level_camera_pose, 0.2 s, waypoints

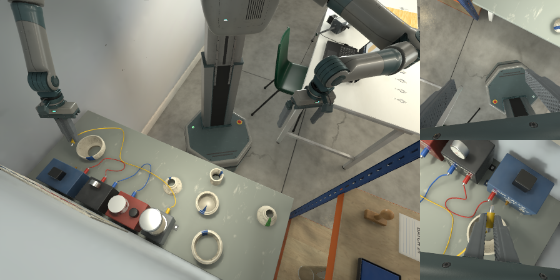R -549 815 455, 1 94 -34, -100 0 -1, 14. L 366 698 482, 0 100 0, -99 0 -15, 128. Base. Camera 1034, 3 87 49, 100 -4 0
R363704364501594466400500499014 L592674370500600500401500485128 B500500500

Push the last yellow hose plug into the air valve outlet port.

R350716363492594467403499522000
